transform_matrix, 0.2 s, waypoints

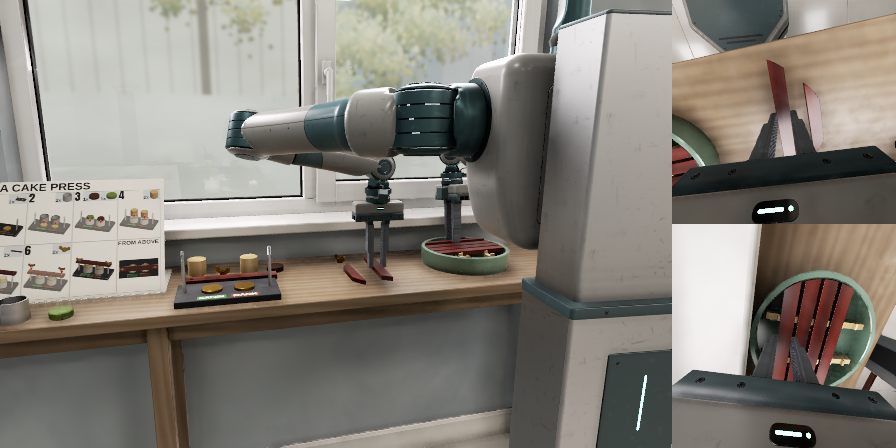R 632 -59 60, -13 -2 -99, -98 -16 13, 24. L 475 219 41, 0 0 -100, -6 100 0, 24. Base. Camera -671 491 401, 97 -14 -21, -14 -99 0
right matrix: 0.159 -0.979 -0.129 0.632 -0.987 -0.158 -0.020 -0.059 -0.001 0.130 -0.992 0.060; gripper: 0.024
left matrix: -0.998 -0.063 -0.001 0.475 -0.063 0.998 -0.002 0.219 0.001 -0.002 -1.000 0.041; gripper: 0.024
base: 0.000 0.000 0.000

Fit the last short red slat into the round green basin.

right matrix: 0.159 -0.979 -0.128 0.632 -0.987 -0.158 -0.019 -0.059 -0.002 0.129 -0.992 0.061; gripper: 0.000
left matrix: -0.998 -0.064 -0.004 0.475 -0.064 0.998 -0.001 0.219 0.004 0.000 -1.000 0.072; gripper: 0.000
